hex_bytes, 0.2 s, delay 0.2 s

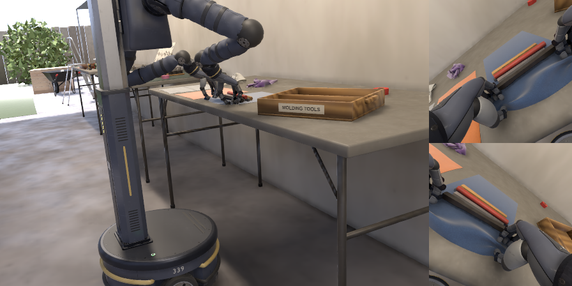R 40 272 1753, 0 100 8, 92 -3 39, 19, tips 17 37 120, 21 67 124, 4 74 124, -12 73 122, -27 75 110. L -40 272 1929, 6 100 -5, -92 3 -39, 19, tips 17 -36 120, 20 -66 123, 4 -75 124, -12 -73 122, -28 -75 109. Base. Camera 1086, -2 25 97, 100 8 0

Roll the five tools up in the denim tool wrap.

802818809800800800A9D7FD76982B80085781A80282381780083080080182E8007FA7F280C80B7FE803ABE7F58A781980E7AC8088007E88028007CF8007FF7CF800800800800
